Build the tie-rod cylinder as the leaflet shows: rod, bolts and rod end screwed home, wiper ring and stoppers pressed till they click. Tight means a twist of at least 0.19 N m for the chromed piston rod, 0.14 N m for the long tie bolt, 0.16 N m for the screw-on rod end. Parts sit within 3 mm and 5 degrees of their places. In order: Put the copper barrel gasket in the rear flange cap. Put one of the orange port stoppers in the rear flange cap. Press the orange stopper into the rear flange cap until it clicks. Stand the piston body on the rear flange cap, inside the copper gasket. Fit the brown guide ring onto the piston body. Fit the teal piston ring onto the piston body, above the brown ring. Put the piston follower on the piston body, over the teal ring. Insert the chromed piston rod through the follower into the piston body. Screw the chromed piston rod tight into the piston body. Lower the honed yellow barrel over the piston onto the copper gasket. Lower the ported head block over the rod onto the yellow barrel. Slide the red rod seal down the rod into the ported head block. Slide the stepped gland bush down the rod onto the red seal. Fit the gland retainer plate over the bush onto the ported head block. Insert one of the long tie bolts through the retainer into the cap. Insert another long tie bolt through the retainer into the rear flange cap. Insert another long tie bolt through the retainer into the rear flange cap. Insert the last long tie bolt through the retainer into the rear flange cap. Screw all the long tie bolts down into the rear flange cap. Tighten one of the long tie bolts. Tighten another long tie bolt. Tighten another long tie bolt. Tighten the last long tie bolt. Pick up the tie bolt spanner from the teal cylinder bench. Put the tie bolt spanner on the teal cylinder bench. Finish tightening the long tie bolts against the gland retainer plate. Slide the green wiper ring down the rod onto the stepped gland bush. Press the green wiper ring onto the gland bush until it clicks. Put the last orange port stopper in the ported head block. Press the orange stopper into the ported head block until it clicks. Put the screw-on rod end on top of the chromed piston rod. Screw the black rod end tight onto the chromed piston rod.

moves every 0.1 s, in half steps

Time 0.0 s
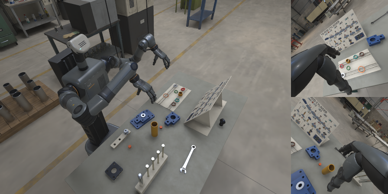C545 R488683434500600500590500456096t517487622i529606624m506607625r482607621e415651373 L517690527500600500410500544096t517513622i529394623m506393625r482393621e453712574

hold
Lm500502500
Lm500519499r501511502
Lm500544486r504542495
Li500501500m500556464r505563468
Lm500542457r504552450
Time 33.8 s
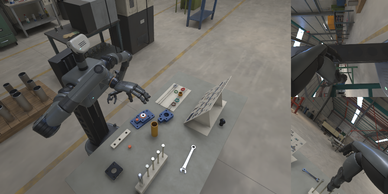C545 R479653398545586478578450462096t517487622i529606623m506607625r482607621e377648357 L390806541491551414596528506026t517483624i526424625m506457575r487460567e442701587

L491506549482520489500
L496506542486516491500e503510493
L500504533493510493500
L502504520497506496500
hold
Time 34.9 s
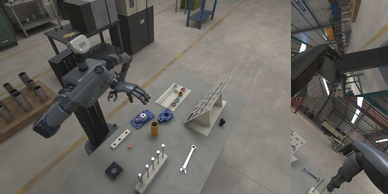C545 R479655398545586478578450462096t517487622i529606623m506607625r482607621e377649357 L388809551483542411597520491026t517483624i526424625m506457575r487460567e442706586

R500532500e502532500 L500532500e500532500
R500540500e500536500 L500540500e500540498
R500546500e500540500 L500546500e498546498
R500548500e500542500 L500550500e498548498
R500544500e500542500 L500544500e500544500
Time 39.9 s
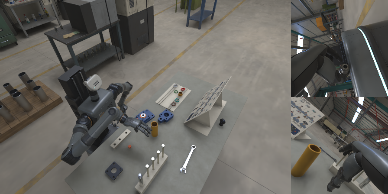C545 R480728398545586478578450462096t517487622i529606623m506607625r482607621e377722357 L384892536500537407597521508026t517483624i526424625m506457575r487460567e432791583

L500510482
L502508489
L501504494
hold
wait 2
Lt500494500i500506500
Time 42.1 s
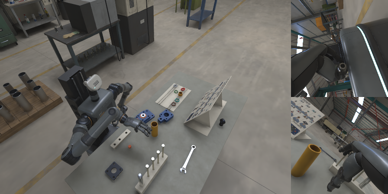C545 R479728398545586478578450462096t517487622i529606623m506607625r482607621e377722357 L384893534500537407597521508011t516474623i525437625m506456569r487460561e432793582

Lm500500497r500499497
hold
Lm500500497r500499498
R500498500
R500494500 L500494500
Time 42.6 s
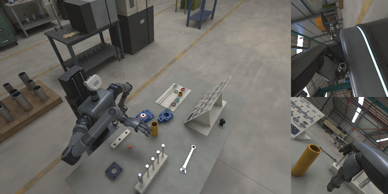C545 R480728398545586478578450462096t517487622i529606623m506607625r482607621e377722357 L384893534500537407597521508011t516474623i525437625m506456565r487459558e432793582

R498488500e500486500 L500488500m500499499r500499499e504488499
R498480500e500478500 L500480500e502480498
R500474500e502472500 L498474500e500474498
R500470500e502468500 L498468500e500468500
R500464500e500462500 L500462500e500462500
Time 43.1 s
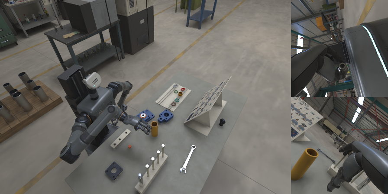C545 R479723398545586478578450462096t517487622i529606623m506607625r482607621e377717357 L384888534500537407597521508011t516474623i525437625m506455564r486458557e432787582

R500456498e502458500 L500456502e502456502
R500452498e502456502 L500450500e503452504
R500450500e502454502 L500448500e503450506
R500454500e502456502 L500452500e503454504
R500458500e502460500 L500458500e500458500
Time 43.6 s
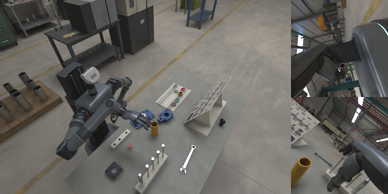C545 R479709398545586478578450462096t517487622i529606623m506607625r482607621e377705357 L384874534500537407597521508011t516474623i525437625m506455564r486458557e433774583

R500458500e502458500 L500458500e500458500
R500458500e500456500 L500458500e500458500
R500458500e500458500 L500458500e500458500
R500458500e500458500 L500458500e500456500
R500458500e502456500 L500456500e500456502
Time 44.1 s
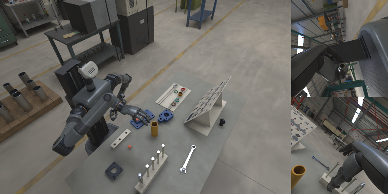C545 R480698398545586478578450462096t517487622i529606623m506607625r482607621e377693357 L384863534500537407597521508011t516474623i525437625m506455564r486458557e433762582

R498460500e500458500 L500458500e500458500
R498458500e500458500 L500458500e500458500
R500458500e500458500 L500460500t504485496e500458500
R500460500e502458500 L500460500e500460500
R500458500e502458500 L500456500e500456500
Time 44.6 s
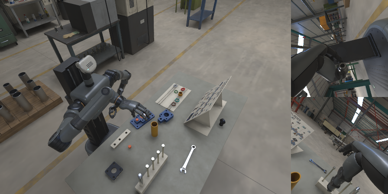C545 R479686398545586478578450462096t517487622i529606623m506607625r482607621e377682357 L384852534500537407597521508011t517474623i525437625m506455564r486458557e433751582

R500454500e502456500 L500454500e500454502
R500456498e500456500 L500456500e500456502
R500460500e500458500 L500460500e500460500
R500462500e500458500 L500460500e500460500
R500462500e500460500 L500460500e500460500
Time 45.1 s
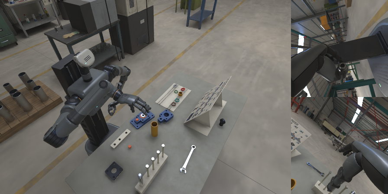C545 R479676398545586478578450462096t517487622i529606623m506607625r482607621e377670357 L384841534500537407597521508011t517474623i525437625m506455564r486458557e433739583

R500460500e500460500 L500460500e500460500
R500460500e502460500 L500460500e500460500
R500458500e502458500 L500458500e500458500
R500456500e500456500 L500456500e500456502
R500458498e500458500 L500458500e500458500
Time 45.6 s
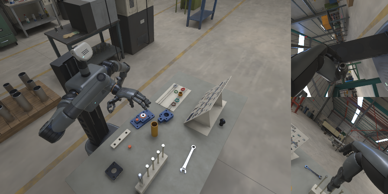C545 R480663398545586478578450462096t517487622i529606623m506607625r482607621e377659357 L384829534500537407597521508011t517474623i525437625m506455564r486458557e433728583

R498458498e500458500 L498458500e500458500
R498458500e502458500 L500456500e500456500
R500458500e502456500 L500456500e500456500
R500456500e502454502 L500456500e500456500
R500454500e500454502 L500456500t501485496e502456502
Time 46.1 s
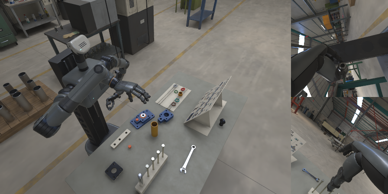C545 R479652398545586478578450462096t517487622i529606623m506607625r482607621e377647357 L384817534500537407597521508011t517474623i525437625m506455564r486458557e433716582

R500460500e500460500 L500460502e500460500
R500462500e502460500 L500462500e500460500
R500462500e502460500 L500460500e500460500
R500460498e500460500 L500458500e500458500
R500458500e500458500 L500456500e500456500
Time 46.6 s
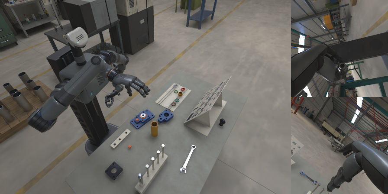C545 R479641398545586478578450462096t517487622i529606623m506607625r482607621e377636357 L384806534500537407597521508011t516474623i525437625m506455564r486458557e433705582

R500456500e500456500 L498456500e500456500
R500460500e500456500 L498460500e500458500
R500464500e500460500 L500464500e498464498
R500470500e500462498 L500470500e497468494
R500478498e500470500 L500476500e497476496
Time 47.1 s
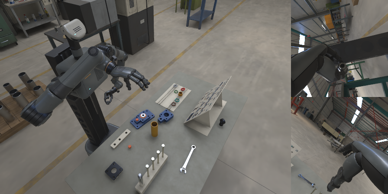C545 R480631398545586478578450462096t517487622i529606623m506607625r482607621e377625357 L384796534500537407597521508011t516474623i525437625m506455564r486458557e432695582

R500484498e500482500 L500484498e500484498
R498490500e502492502 L500490500
hold
hold
hold
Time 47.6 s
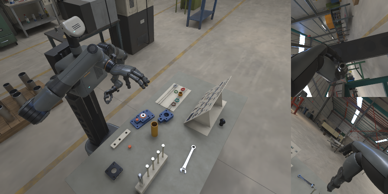C545 R479628398545586478578450462096t517487622i529606623m506607625r482607621e377623357 L384794534500537407597521508011t516474623i525437625m506455564r486458557e432693581

L506502497502496502500
L510506490505490505500
L517512482510484510500
L522518479515480513500
L528520476515476515500
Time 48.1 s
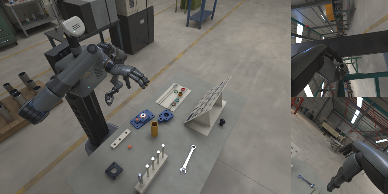C545 R479628398545586478578450462096t517487622i529606623m506607625r482607621e377623357 L388797531507544411594527520011t516474623i525437625m506455564r486458557e431694581

L532520473516474517500t504485496
L532520475516472519500
L532520477516472521500
L531520482516472521500
L531520482516472519500
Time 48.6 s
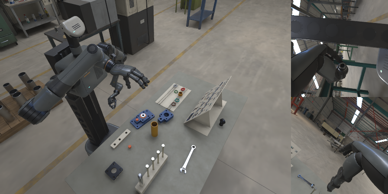C545 R479628398545586478578450462096t517487622i529606623m506607625r482607621e377623357 L398804525519561423577539550011t517474623i525437625m506455564r486458557e430696580

L530518486516472521500
L530518488514472522500
L528518488512474522500
L528516488512474522500e505504495
L529514490512472522500
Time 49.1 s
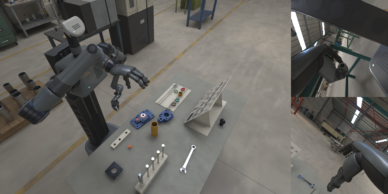C545 R479628398545586478578450462096t517487622i529606623m506607625r482607621e377623357 L406809522522574437552546572011t517474623i525437625m506455564r486458557e429698578

L527514493512472522500
L526514495512472522500
L526512497513474524500
L526510497511474524500
L526510497510472522500t502485496
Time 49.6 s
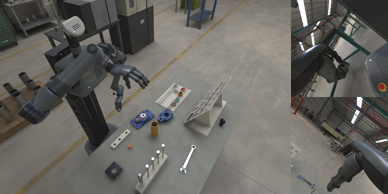C545 R479628398545586478578450462096t517487622i529606623m506607625r482607621e377623357 L413814521518585451521545587011t517474623i525437625m506455564r486458557e430697579

L524510499510472522500
L523508502509474525500
L524508499509474525500
L524506499509474525500
L522504500507474525500e513492502
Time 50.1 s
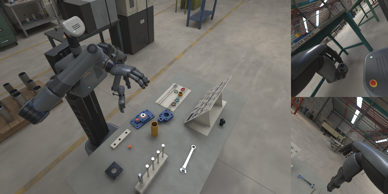C545 R479628398545586478578450462096t517487622i529606623m506607625r482607621e377623357 L420816522508592462488539591011t517474623i525437625m506455564r486458557e430696579

L525504501507474525500
L523502502507474527500
L524498499507474527500
L524496499507474525500
L524496499507474525500
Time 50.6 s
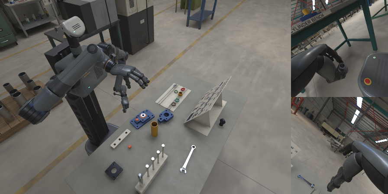C545 R479628398545586478578450462096t517487622i529606623m506607625r482607621e377623357 L426817522492594468457526586011t517474623i525437625m506455564r486458557e433694580

L522494500505476527500
L524490497505478526500
L514492497503486516500
hold
hold
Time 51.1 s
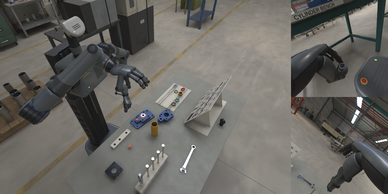C545 R479628398545586478578450462096t517487622i529606623m506607625r482607621e377623357 L429815522482593469443516580011t516474623i525437625m506455564r486458557e436691582

L500500500500500500500
hold
L502498500500498502500
L512492498502490512500
L522486496505482524500
L529478492504478530500
